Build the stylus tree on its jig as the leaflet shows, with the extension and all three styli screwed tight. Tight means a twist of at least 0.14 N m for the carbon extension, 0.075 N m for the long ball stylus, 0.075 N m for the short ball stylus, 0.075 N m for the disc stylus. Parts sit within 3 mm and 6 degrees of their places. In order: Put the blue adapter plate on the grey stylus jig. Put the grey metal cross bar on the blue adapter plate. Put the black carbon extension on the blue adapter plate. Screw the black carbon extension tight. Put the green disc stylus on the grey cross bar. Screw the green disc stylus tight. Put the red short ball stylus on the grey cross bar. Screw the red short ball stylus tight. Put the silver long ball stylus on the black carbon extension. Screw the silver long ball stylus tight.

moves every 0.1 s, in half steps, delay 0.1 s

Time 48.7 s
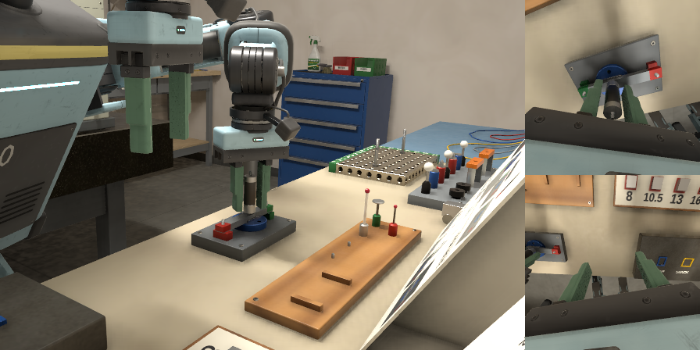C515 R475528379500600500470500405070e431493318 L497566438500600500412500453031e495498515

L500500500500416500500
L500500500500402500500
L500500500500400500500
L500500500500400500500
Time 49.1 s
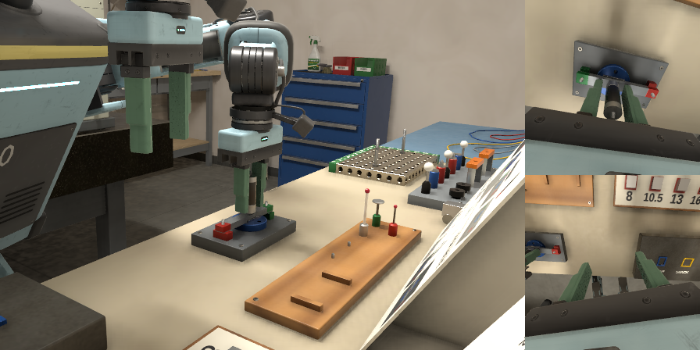C515 R475528379500600500470500405070e431493318 L497566439500600500460500408031e495498515

L500500500500400500500
L500500498500400500500
L500500498500400500500
L500500500500400500500
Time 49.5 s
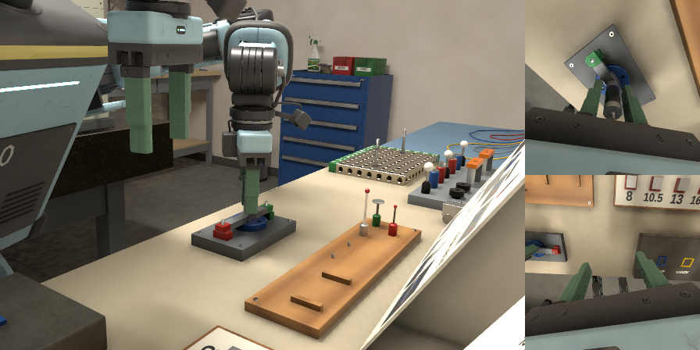C515 R475528379500600500470500405070e431493318 L497566438500600500534500406031e495498514

L500500502500400500500
L500500502500400500500
L500500500500400500500
L500500500500398500500
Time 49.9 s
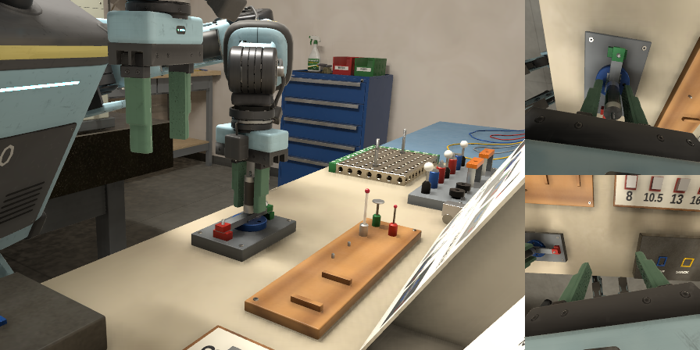C515 R475528379500600500470500405070e431493318 L497566439500600500589500454031e494498515

L500500500500400500500
L500500500500402500500
L500500500500400500500
L500500500498418500500
